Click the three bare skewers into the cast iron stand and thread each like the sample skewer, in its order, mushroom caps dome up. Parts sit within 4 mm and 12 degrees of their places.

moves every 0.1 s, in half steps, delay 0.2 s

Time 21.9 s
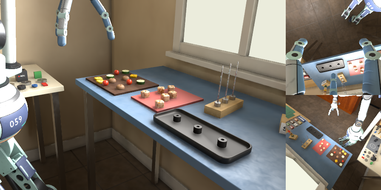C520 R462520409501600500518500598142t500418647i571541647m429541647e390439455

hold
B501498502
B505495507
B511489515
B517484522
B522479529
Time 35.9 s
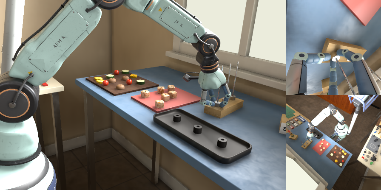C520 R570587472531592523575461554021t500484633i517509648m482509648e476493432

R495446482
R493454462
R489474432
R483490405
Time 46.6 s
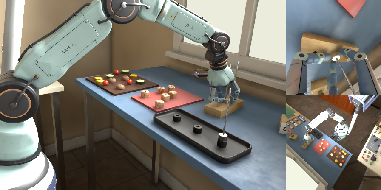C520 R580586481531592522575462555027t500484633i520511647m479512647e483502437

Ri493497498m505497499
Ri493497498m507496498
Ri492497498m508496498
Ri492498498
Ri491498497m510497496
Ri489498496m511497496
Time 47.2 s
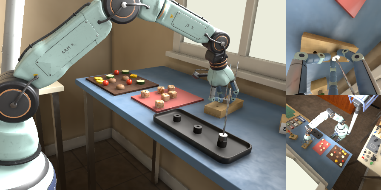C520 R580586481531592523574461555021t500484633i517509648m482510648e483502437

Ri488498495
R500496500
R500476500
R499454497
R489446484
R478456466
R461472441
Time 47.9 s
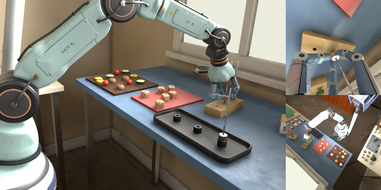C520 R580580481531592523574462555021t500484633i517509647m482509648e481499436

R445492421
R437500411
R438500409
R438500407
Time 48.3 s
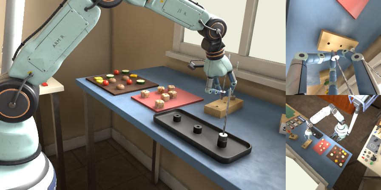C520 R570576467532592523574461554021t500484633i517509647m482508648e470488428

R438502409
R438502409
R439502412
R448506425
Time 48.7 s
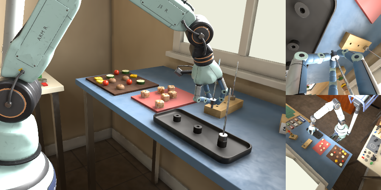C520 R557576446532592523574461554021t500484633i517509647m482508648e458479421

R459510440
R474510460
R485506476
hold
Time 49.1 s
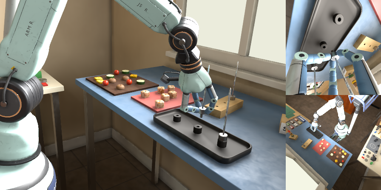C520 R546577431532592523574461554021t500484633i517509647m482508648e451476418

hold
R500502500
hold
hold
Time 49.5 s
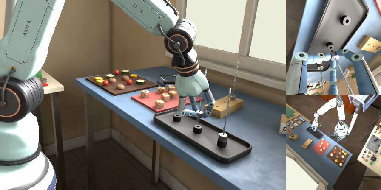C520 R545578429531592522574462555021t500484633i517509647m482508648e451476418

hold
R500512500
R499524502
R501526503
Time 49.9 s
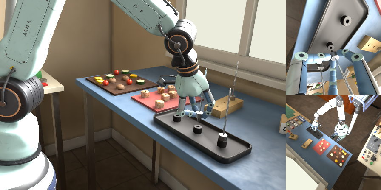C520 R545579429531592522574462555021t500484633i517509647m482508648e451476418

R500518500
R500510500
hold
hold
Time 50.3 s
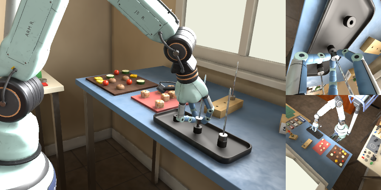C520 R545583429531592522574462555021t500484633i517509647m482508648e453477418

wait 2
R498504499
R498510499
R500512500
R500512500
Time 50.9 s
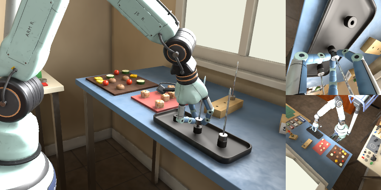C520 R545584429531592522574462555021t500484633i517509647m482508648e454477418

R500512500
R500512500
hold
Rm505500498
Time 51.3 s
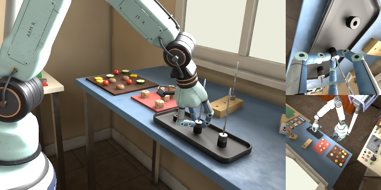C520 R545587429531592522574461555021t500484633i517509647m482508648e455478418

Rm507501497
Rm508501497
Rm511501496
R501500498m513500496
R501496498m513501496
R500494500
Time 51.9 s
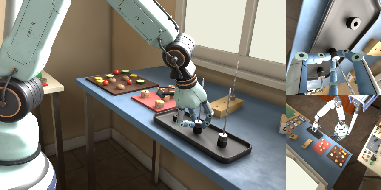C520 R545587429531592522574461555021t500484633i516510647m482510647e455478418

R500492500
R500492500
hold
hold
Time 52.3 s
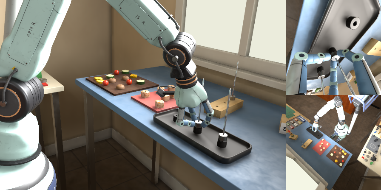C520 R545586429531592522575462555021t500484633i517510647m483511648e455478418

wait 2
Ri504503499m495503500
Rm496502499
Ri504503499m496502499
Ri506503500m495502500
hold
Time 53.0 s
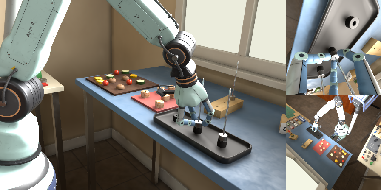C520 R545585429532592522574461555026t500484633i520511646m480513647e454477418

hold
Rm499500500
hold
hold
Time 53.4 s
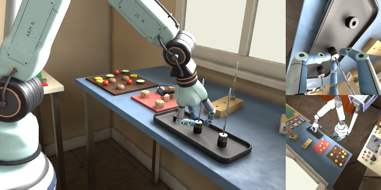C520 R545585429531592522574461555032t500484633i525514646m476515647e454477418

R477488483
R450478474
R433476503
R431480548
R443486580
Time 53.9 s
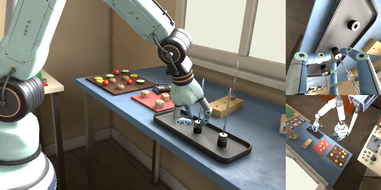C520 R538582426532592522574461554032t500484633i525514646m476514647e445474418

R460490594
R488490602
R513488604
R539486598
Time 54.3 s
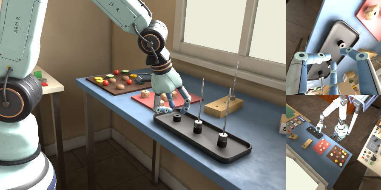C520 R527579444532592522574462555032t500484633i525514646m476514647e437472419

R558486591
R572486584
R578486576
R587486565
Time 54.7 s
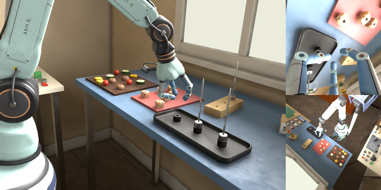C520 R534577463531593522575462555032t500484633i525514646m476514647e445474422

R594486555
R600488540
R606488532
R608490524
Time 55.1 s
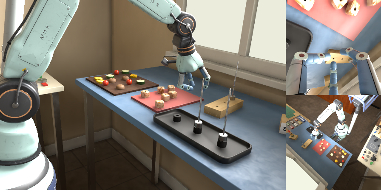C520 R555573479530593522575463555032t500484633i525514646m476514647e465485432

R604492522
R587496526
R567500527
R543502521
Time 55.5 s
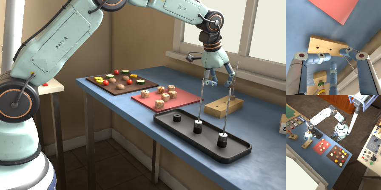C520 R578571484530593522575463555032t500484633i525514646m476514647e482501438

R525504513
R512502508
hold
hold
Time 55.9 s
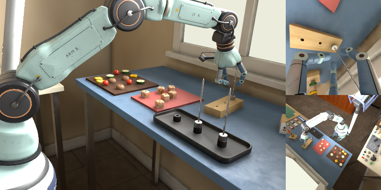C520 R586572488531593522575462555032t500484633i525514646m476514647e487509441

hold
hold
R505518502
R508538506
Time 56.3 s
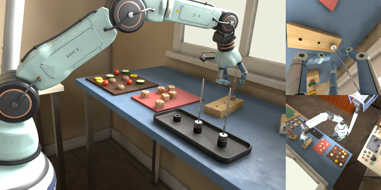C520 R587572489531592522575462555032t500484633i525514646m476514647e487508441

R509548509
R509548509
R508540506
R507532505
